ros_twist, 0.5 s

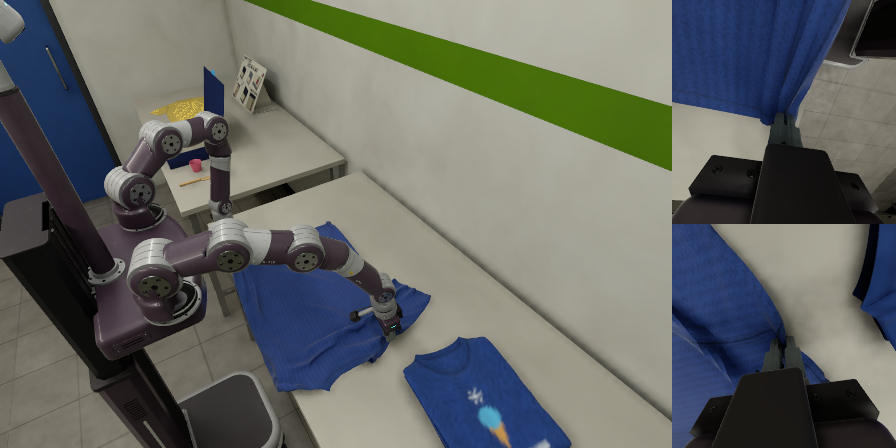R 575 -342 16, 13 -4 -99, -18 -98 1, 9. L 288 270 27, -5 -2 -100, -100 0 5, 2. Base. Camera 112 -907 1034, 37 69 -63, 86 -51 -5

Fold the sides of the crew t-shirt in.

right_twist: {linear: {x: 0.000, y: 0.000, z: 0.000}, angular: {x: 0.00, y: 0.00, z: 0.01}}
right_gripper: {position: 0.006}
left_twist: {linear: {x: 0.000, y: 0.000, z: 0.000}, angular: {x: 0.00, y: 0.00, z: 0.00}}
left_gripper: {position: 0.000}
cmd_vel: {linear: {x: 0.000, y: 0.000}, angular: {z: 0.000}}
